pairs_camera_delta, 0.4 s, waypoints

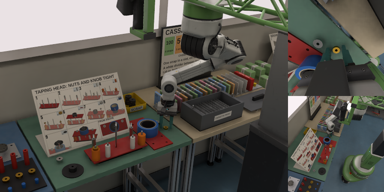R 110 148 1721, -4 89 45, 100 7 -6, 38. Base. Camera 931, 4 -89 -46

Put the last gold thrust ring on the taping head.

position x=+0 y=+3 z=+2 rotation rx=+0.1 ry=+0.0 rz=+0.0 grip=-38 | base forward=+0 left=+0 turn_left=+0.0
